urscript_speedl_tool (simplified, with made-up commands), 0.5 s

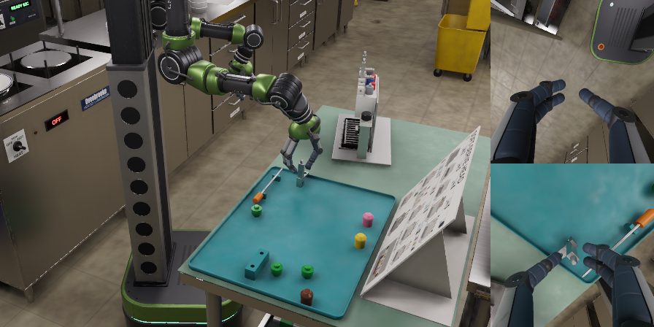R 156 804 1332, -5 99 -9, -93 -8 -36, 32, tips 0 -25 146, 12 24 147, -12 24 146. L 4 862 1946, 19 98 1, -98 19 -2, 20, tips 0 19 145, 12 -18 147, -12 -18 147. Base. Camera 1772, 0 51 86, 100 0 0

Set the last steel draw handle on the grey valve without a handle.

right: speedl(in_tool([0.000, 0.000, 0.000, 0.00, 0.00, 0.00]), a=5)
right: rq_move(227)
right: set_thumb([0.000, 0.015, 0.000])
right: set_index([0.000, -0.015, 0.000])
right: set_middle([0.000, -0.012, 0.000])
left: speedl(in_tool([0.000, 0.000, 0.000, 0.00, 0.00, 0.00]), a=5)
left: rq_move(213)
left: set_thumb([0.000, 0.000, 0.000])
left: set_index([0.000, 0.000, 0.000])
left: set_middle([0.000, 0.000, 0.000])
set_base([0.000, 0.000, 0.000])
